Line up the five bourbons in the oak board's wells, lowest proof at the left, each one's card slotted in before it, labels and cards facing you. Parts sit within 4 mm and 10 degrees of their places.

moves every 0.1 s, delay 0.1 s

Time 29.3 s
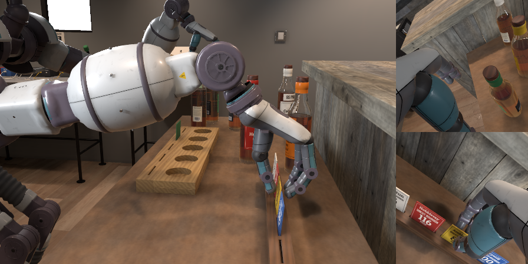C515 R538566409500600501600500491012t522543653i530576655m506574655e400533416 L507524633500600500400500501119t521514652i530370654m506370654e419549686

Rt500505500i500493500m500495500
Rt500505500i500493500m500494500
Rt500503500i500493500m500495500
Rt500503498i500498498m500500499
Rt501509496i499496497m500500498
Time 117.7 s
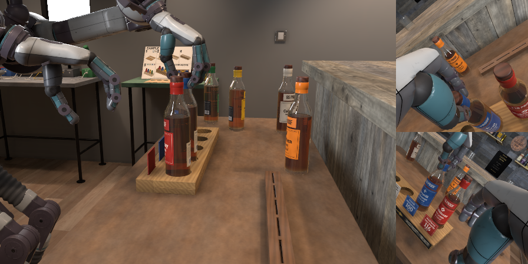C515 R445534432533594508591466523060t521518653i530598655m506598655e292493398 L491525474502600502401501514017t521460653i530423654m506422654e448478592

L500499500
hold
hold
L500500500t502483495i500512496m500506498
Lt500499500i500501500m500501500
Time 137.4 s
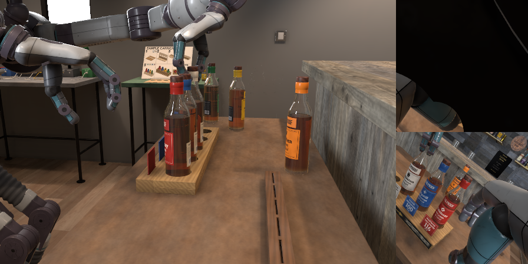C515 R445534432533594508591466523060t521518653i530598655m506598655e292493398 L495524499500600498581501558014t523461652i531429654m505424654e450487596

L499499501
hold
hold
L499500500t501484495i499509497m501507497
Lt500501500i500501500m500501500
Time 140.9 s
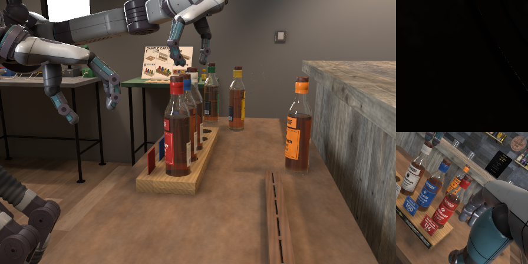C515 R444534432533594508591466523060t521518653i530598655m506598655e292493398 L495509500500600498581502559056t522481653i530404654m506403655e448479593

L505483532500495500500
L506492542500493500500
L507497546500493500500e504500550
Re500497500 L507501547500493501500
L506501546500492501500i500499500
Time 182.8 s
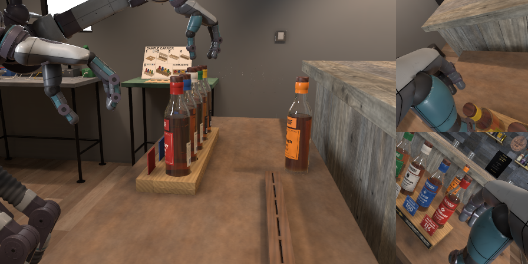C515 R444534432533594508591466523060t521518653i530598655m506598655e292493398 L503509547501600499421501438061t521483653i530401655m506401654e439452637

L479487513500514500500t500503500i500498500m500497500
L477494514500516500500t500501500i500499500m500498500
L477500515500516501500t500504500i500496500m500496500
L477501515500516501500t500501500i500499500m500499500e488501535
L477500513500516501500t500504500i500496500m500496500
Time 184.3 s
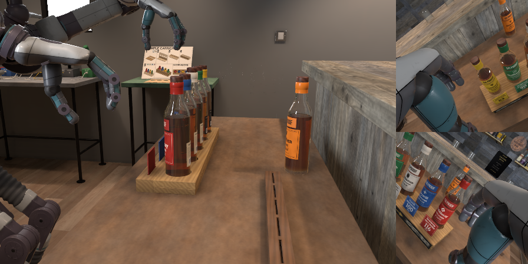C515 R444534432533594508591466523060t521518653i530598655m506598655e292493398 L468505568501600500402501519083t521493653i530390655m506390654e419457686

L487500507500509501500t500502500m500498500
L489500506500507501500t500503500i500497500m500497500
L491500505500506501500
L494500504500504501500m500499500
L496500502500503501500
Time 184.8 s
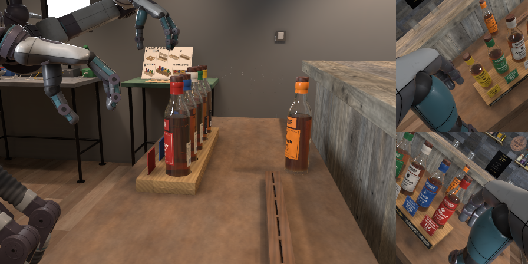C515 R444534432533594508591466523060t521518653i530598655m506598655e292493398 L462504572501600500406500534090t521497653i530387655m506387654e414461694

hold
hold
L500500500
hold
hold
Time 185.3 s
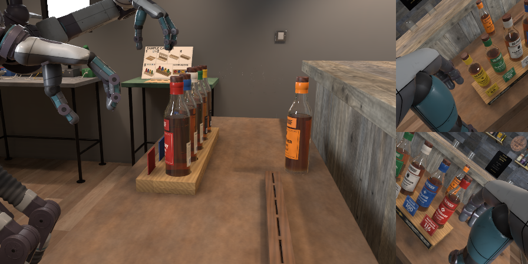C515 R444534432533594508591466523060t521518653i530598655m506598655e292493398 L461505572500600500406500535090t521497653i530387655m506387654e413461695

hold
hold
hold
hold
hold
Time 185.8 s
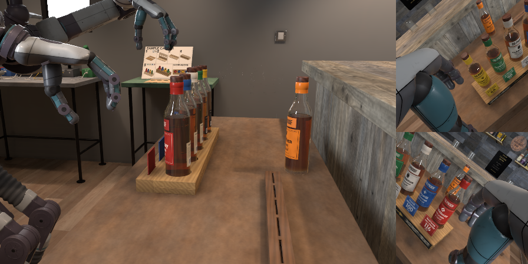C515 R444534432533594508591466523060t521518653i530598655m506598655e292493398 L461505572500600500406500535090t521497653i530387655m506387654e413461695

done
